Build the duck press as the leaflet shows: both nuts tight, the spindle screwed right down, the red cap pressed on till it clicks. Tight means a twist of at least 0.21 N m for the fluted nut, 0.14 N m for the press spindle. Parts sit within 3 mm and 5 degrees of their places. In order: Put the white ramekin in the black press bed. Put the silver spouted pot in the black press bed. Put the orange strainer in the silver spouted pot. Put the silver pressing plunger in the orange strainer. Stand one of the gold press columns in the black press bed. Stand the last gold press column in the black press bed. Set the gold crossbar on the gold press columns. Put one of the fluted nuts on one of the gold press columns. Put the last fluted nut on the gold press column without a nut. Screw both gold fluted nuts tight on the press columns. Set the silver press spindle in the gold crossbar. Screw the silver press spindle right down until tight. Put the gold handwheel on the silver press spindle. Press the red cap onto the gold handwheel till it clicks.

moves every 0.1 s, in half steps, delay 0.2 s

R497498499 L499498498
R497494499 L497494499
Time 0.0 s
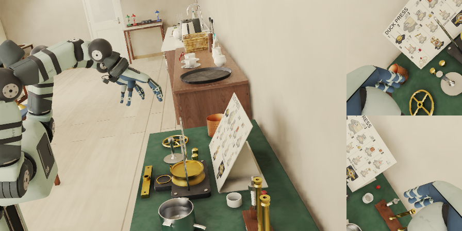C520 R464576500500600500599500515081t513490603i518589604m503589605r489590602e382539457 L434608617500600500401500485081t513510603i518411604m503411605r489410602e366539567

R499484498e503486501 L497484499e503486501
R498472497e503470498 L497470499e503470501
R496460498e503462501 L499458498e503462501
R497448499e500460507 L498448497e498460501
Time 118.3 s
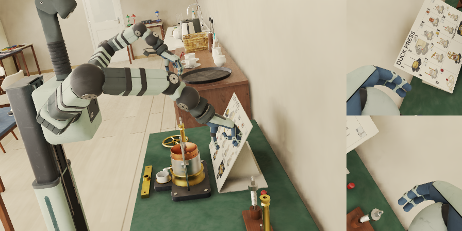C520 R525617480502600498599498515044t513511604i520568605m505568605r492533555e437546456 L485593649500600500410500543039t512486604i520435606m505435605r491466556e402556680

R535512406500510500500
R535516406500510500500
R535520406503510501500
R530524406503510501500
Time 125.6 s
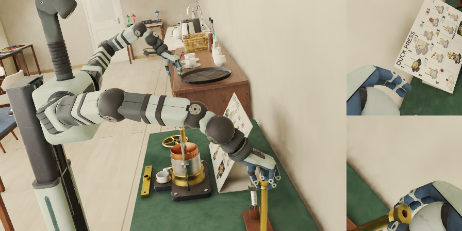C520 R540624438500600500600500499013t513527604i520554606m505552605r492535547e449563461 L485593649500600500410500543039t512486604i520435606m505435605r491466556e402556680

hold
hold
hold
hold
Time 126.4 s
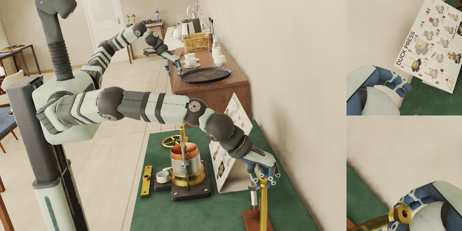C520 R540624438499600500600501499013t513527604i520554606m505552605r492535547e449563461 L485593649500600500410500543039t512486604i520435606m505435605r491466556e402556680

R481476522t502512496i499492497m500495498r500501500e484480487
R467458547e460450474
R455442565
R449440574500500500500
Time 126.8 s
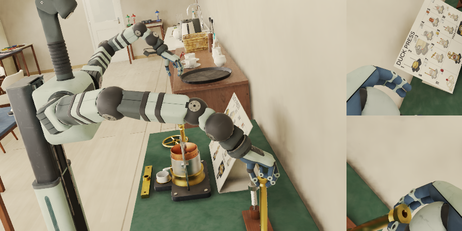C520 R537620443500600500600500499013t513527604i520554605m506552605r492536547e444558458 L486593649500600500410500543039t512486604i520435606m505435605r491466556e402556680

R451438577501500497500
R454442578
R454442575502500499500
R453440573502500499500
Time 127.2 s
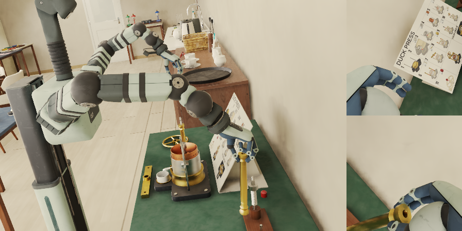C520 R528609457502600499600498499013t514527604i520554605m506552605r492536547e433546453 L485593649500600500410500543039t512486604i520435606m505435605r491466556e402556680

R453438576501500497500
R453436580
R452440582501500497500
R453446580
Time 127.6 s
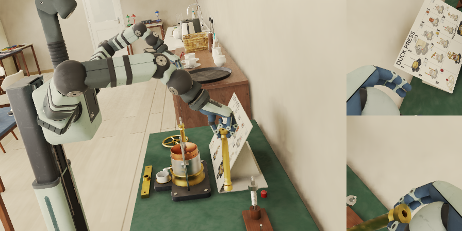C520 R518597474503600500600497499013t514527604i520554605m506551605r492536547e426537454 L485593649500600500410500543039t512486604i520435606m505435605r491466556e402556680

R452448579e489470522
R449448578500500500500
R447450582
R447452585
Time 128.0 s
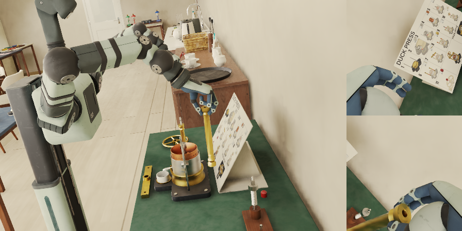C520 R508585492505600500600495499013t514527604i520554605m506551605r492536547e422530459 L485593649500600500410500543039t512486604i520435606m505435605r491466556e402556679

R449456588
R451462587
R450472590
R452484586
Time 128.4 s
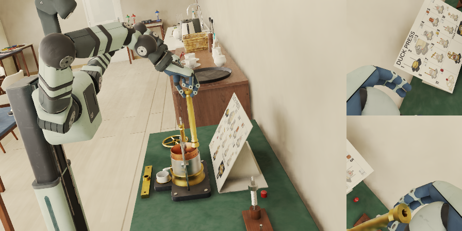C520 R497576511505600499600495499013t514527604i520554605m506551605r492536547e419521469 L485593649500600500410500543039t512486604i520435606m505435605r491466556e402556679

R456496571
R466502550
R481502525
R492500506
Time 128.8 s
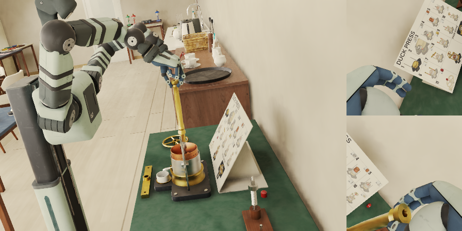C520 R487574529505600499600495498013t514527604i520554605m506551605r492536547e418515479 L485594649500600500410500543039t512486604i520435606m505435605r491466556e402556679

hold
R498496497
hold
Ri498491498m499496499
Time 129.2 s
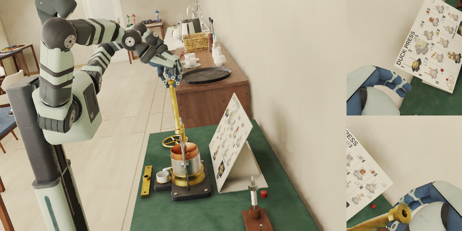C520 R486575531505600500600495498013t514527604i520554605m506551605r492536547e418515479 L485593649500600500410500543039t512486604i520435606m505435605r491466556e402556679

hold
R499496496
R498496494
hold
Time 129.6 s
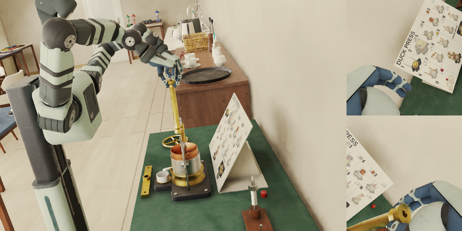C520 R486575531505600499600495499013t514527604i520554606m505551605r492536547e418515479 L485594649500600500410500543039t512486604i520435606m505435605r491466556e402556679

hold
hold
R501500497t500511497i499491497
R505504497
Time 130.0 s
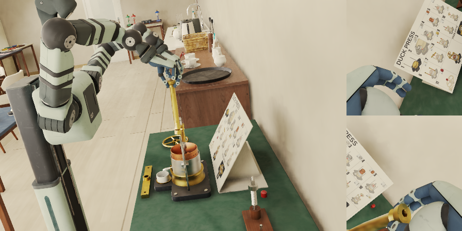C520 R486575531505600500600495499013t514527604i520554606m505551605r492536547e418515479 L485593649500600500410500543039t512486604i520435606m505435605r491466556e402556679

R505506497
R501506497
hold
hold
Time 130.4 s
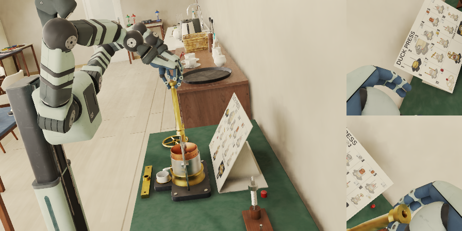C520 R487577531505600500600495499013t512527604i520553606m505551605r492536547e419516479 L485594649500600500410500543039t512486604i520435606m505435605r491466556e402556679

hold
R496496498
hold
R497498495
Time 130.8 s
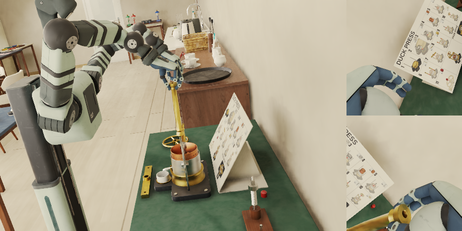C520 R487577531505600500600495499013t512527604i520553606m505551605r492536547e419516479 L485593649500600500410500543039t512486604i520435606m505435605r491466556e402556679

hold
hold
hold
R498496497
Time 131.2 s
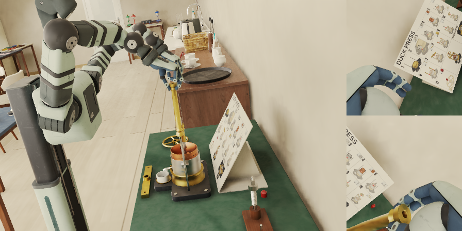C520 R487577530505600500600495499013t512527604i520553606m505551605r492536547e419516479 L485593649500600500410500543039t512486604i520435606m505435605r491466556e402556679

R497496495
R495496493
R495498493
Rt502512496i498491497m501497499
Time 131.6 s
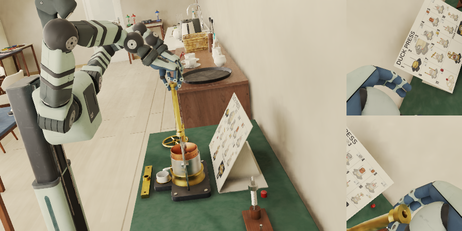C520 R487577530505600500600495499013t512527604i520553606m505551605r492536547e419516478 L485593649500600500410500543039t512486604i520435606m505435605r491466556e402556679

hold
hold
R497496499
hold
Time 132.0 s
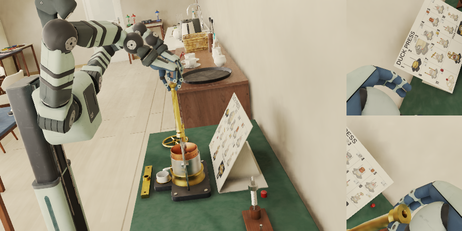C520 R487577530505600500600495499013t513527604i520553606m506551605r492536547e419516478 L485593649500600500410500543039t512486604i520435606m505435605r491466556e402556679

R498496501
Re509504499
R497496499
hold
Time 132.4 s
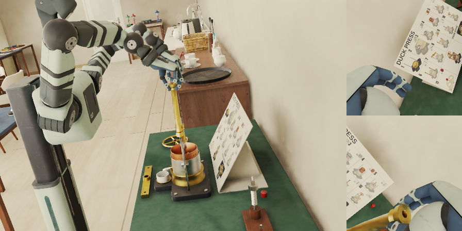C520 R487577530505600499600495499013t513527604i520553606m506551605r492536547e420516478 L485593649500600500410500543039t512486604i520435606m505435605r491466556e402556679

R496496498
hold
hold
R496496498499500498500
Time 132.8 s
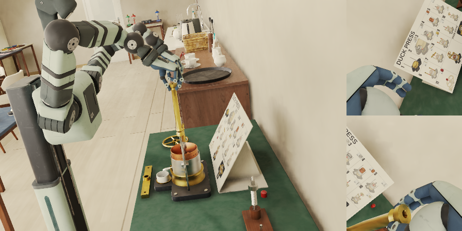C520 R487577530505600500600495499013t513527604i520553606m506551605r492536547e420516478 L485593649500600500410500543039t512486604i520435606m505435605r491466556e402556679

R495496496498500497500
R493496497496500498500
R493496497496500498500
hold
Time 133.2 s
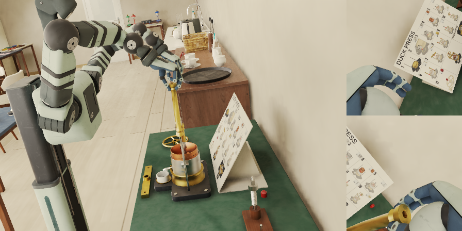C520 R487577530506600498600494499013t513527604i520553606m506551605r492536547e420516479 L485593649500600500410500543039t512486604i520435606m505435605r491466556e402556679

hold
R498498497
hold
hold
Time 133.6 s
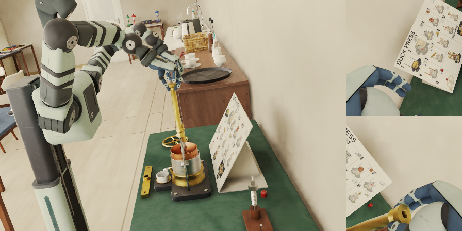C520 R486577530507600497600493499013t513527604i520553606m506551605r492536547e419516479 L485593649500600500410500543039t512486604i520435606m505435605r491466556e402556679

hold
R495496496
R497496495
R497496495
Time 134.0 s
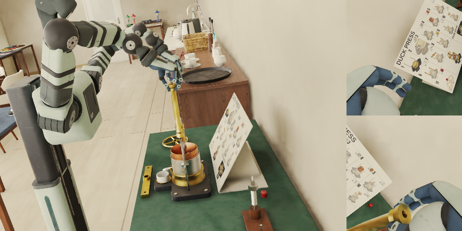C520 R486577530506600497600494499013t513527604i520553606m506551606r492536547e419516479 L485593649500600500410500543039t512486604i520435606m505435605r491466556e402556679

R497496495
hold
R498496497
hold
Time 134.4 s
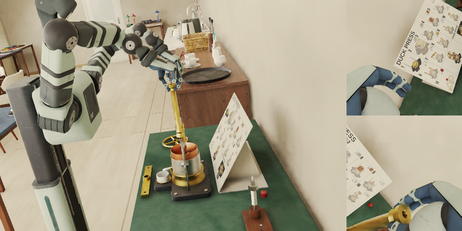C520 R486577529506600497600493499013t513527604i520553606m506551606r492536547e419516478 L485593649500600500410500543039t512486604i520435606m505435605r491466556e402556679

hold
R497496499
R497496502
hold
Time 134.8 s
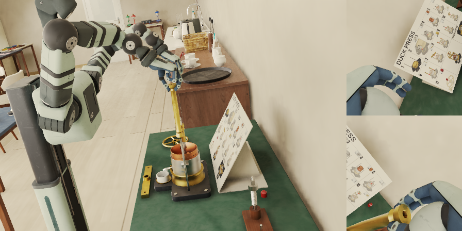C520 R486577529506600497600493499013t513527604i520553606m506551606r492536547e419516479 L485593649500600500410500543039t512486604i520435606m505435605r491466556e402556679

hold
hold
R498502497
R498506497
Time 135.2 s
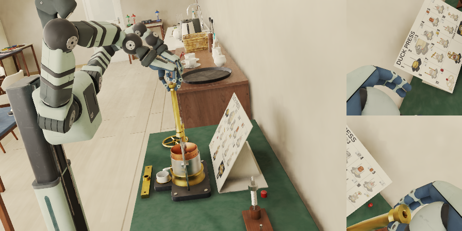C520 R486577530506600497600494499013t513527604i520553606m506551606r492536547e419516479 L485593649500600500410500543039t512486604i520435606m505435605r491466556e402556679

R498506497
R498504497
R498504497
R498504497
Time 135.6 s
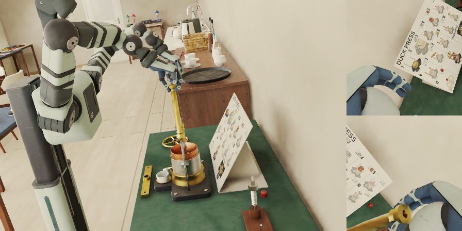C520 R486578530507600497600493499012t513527604i520553605m506551605r492536547e420516479 L485593649500600500410500543039t512486604i520435606m505435605r491466556e402556679

Rt503511497
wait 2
R498500497
R498496497
hold
R497496499
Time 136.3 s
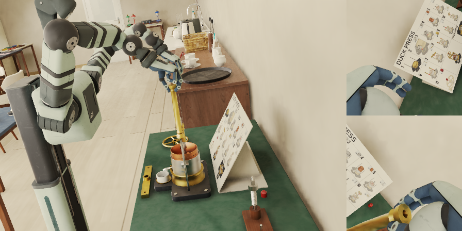C520 R487578530506600497600494499013t513527604i519553605m506551605r492536547e420516479 L485594649500600500410500543039t512486604i520435606m505435605r491466556e402556679

hold
hold
R497496499
R496494501
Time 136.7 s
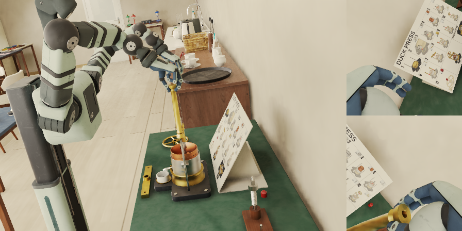C520 R487578530506600497600494499013t514526604i519553605m506551605r492536547e420516479 L485593649500600500410500543039t512486604i520435606m505435605r491466556e402556679

R497492502
R497492502
hold
Rt501512496
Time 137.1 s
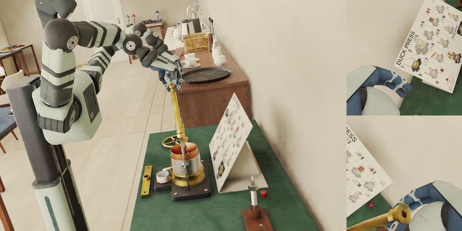C520 R487578530506600497600494499013t514526604i519553605m506550605r492536547e420516480 L485593649500600500410500543039t512486604i520435606m505435605r491466556e402556679

hold
hold
R497496495
hold
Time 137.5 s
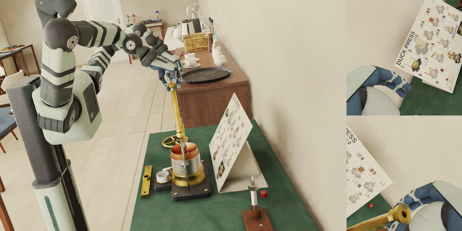C520 R486577531506600497600494499013t514527604i519553605m506550605r492536547e420516480 L485593649500600500410500543039t512486604i520435606m505435605r491466556e402556679

R497496495
hold
hold
hold
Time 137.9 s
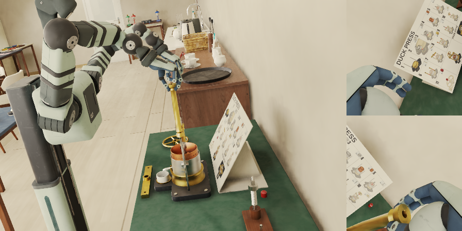C520 R486577530506600497600494499013t514527604i519553605m506550605r492536547e419516479 L485593649500600500410500543039t512486604i520435606m505435605r491466556e402556679

R497496499
R496496501
hold
hold
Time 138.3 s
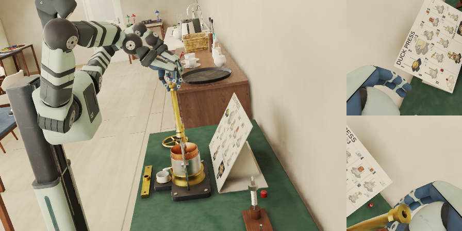C520 R486577530506600497600493499013t514527604i519553605m506550605r492536547e419516479 L485593649500600500410500543039t512486604i520435606m505435605r491466556e402556679

Rt500512496i499492497
hold
hold
R498500497
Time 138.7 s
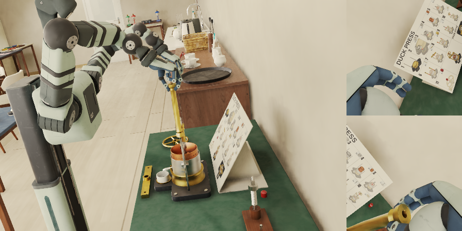C520 R486577530506600497600494499013t513527604i520553605m506551605r492536547e419516479 L485593649500600500410500543039t512486604i520435606m505435605r491466556e402556679

R498504497
R499506498
R499504498
hold
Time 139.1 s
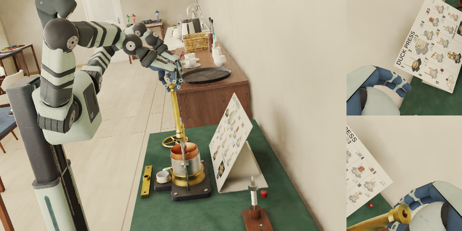C520 R486578530506600497600494499013t513527604i520553605m506551605r492536547e420516479 L485593649500600500410500543039t512486604i520435606m505435605r491466556e402556679

hold
hold
R498502497
R497508495
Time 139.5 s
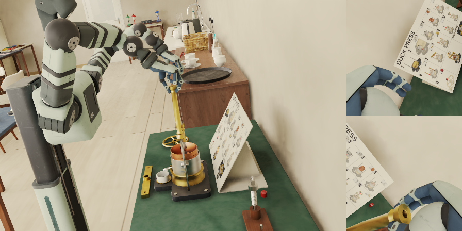C520 R487579530506600497600494499013t513527604i520553605m506551605r492536547e420516479 L485593649500600500410500543039t512486604i520435606m505435605r491466556e402556679

R497506495
hold
hold
R497498499
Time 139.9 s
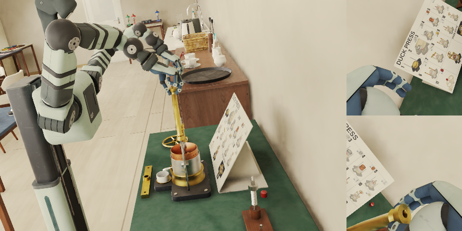C520 R487581530506600497600493499013t513527604i520553605m506551605r492536547e421516479 L485593649500600500410500543039t512486604i520435606m505435605r491466556e402556679

R498498501
hold
hold
hold
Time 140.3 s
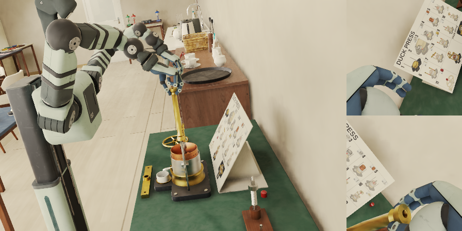C520 R487581530506600497600494499013t513527604i520553605m506551605r492536547e421516479 L485593649500600500410500543039t512486604i520435606m505435605r491466556e402556679

R495496496
Rt502511497
R495496496
R494498495
hold
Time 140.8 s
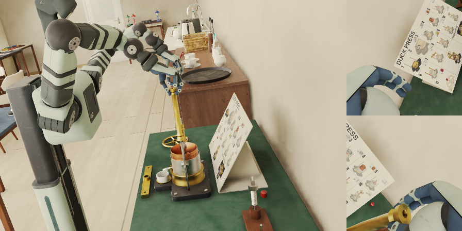C520 R486581530506600497600494499013t513527604i520553605m506551605r492536547e421516479 L485593649500600500410500543039t512486604i520435606m505435605r491466556e402556679

R498496497
hold
hold
R497500499
R496506498m499496498
